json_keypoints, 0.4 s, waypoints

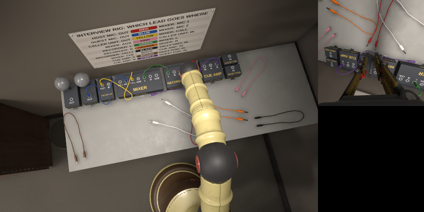R 696 90 167, 11 -17 -98, -46 87 -20, 26. Base. Camera 327 219 1294, 21 3 -98, 11 -99 -1
{"arm": {"points": [682.4, 110.4, 284.6, 706.3, 70.5, 171.7, 685.4, 109.9, 162.5]}, "base": [0.0, 0.0, 0.000]}

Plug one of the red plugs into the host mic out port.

{"arm": {"points": [688.3, 82.6, 264.0, 703.2, 62.6, 144.5, 692.5, 106.8, 144.4]}, "base": [-0.1, 0.1, 0.000]}
